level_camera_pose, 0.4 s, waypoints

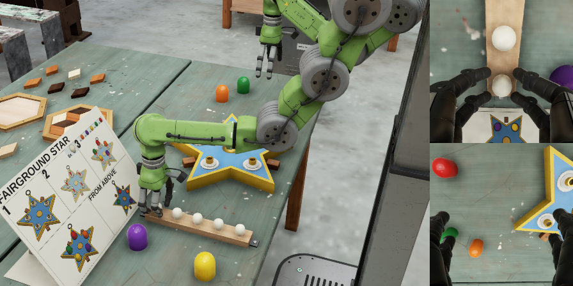R 187 713 1496, 0 100 0, -34 0 -94, 126, tips 18 -74 147, 18 74 147, -18 74 147, -18 -74 147. L -157 897 992, 0 100 0, -34 0 -94, 26, tips 18 21 147, 18 -21 146, -18 -21 146, -18 21 146. Base. Camera 941, 0 57 82, 100 0 0
R547678624500600500466500406126t500500500i500500500m500500500r500500500 L461724498500600500466500406026t500500500i500500500m500500500r500500500 B500500500

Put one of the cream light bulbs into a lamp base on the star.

L461724498500600500466500406015t500494500i500505500m500505500r500495500
